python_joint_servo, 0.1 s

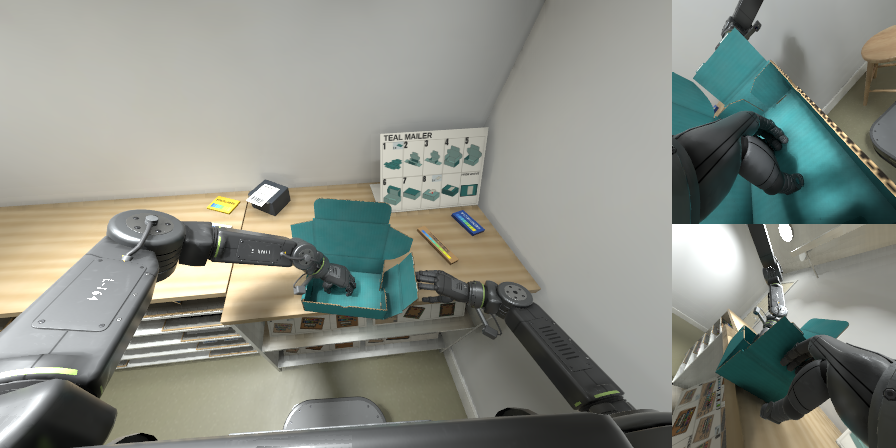R joints -15 45 -1 95 128 -61 -98, 385 -242 937, 26 62 -74, 28 68 67, 56, tips 13 5 105, 17 73 105, 3 74 105, -10 74 102, -23 75 92. L joints 77 19 -120 86 -67 24 128, 428 -27 875, 0 0 -100, 12 99 0, 43, tips 12 -12 104, 17 -69 105, 3 -67 105, -11 -68 102, -23 -70 92. Torso joints 843. Base. Head -3 48. Camera 130 -6 1511, 67 -3 -74, -5 -100 0
right.servo_j([-0.260, 0.777, -0.022, 1.665, 2.227, -1.072, -1.710])
right.gripper.move(0.056)
right.move_thumb(0.013, 0.005, 0.105)
right.move_index(0.017, 0.073, 0.105)
right.move_middle(0.003, 0.074, 0.105)
right.move_ring(-0.010, 0.074, 0.102)
right.move_little(-0.023, 0.075, 0.092)
left.servo_j([1.348, 0.335, -2.102, 1.498, -1.163, 0.425, 2.243])
left.gripper.move(0.043)
left.move_thumb(0.012, -0.012, 0.104)
left.move_index(0.017, -0.069, 0.105)
left.move_middle(0.003, -0.067, 0.105)
left.move_ring(-0.011, -0.068, 0.102)
left.move_little(-0.023, -0.070, 0.092)
torso.move(0.843)
base.move(0.000, 0.000, 0.000)
head.move(-0.052, 0.837)

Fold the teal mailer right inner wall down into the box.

right.servo_j([-0.173, 0.823, -0.096, 1.677, 2.179, -1.098, -1.639])
right.move_middle(0.003, 0.075, 0.105)
left.servo_j([1.334, 0.336, -2.099, 1.487, -1.162, 0.427, 2.227])
left.move_thumb(0.013, -0.012, 0.105)
left.move_index(0.017, -0.067, 0.105)
head.move(-0.055, 0.837)
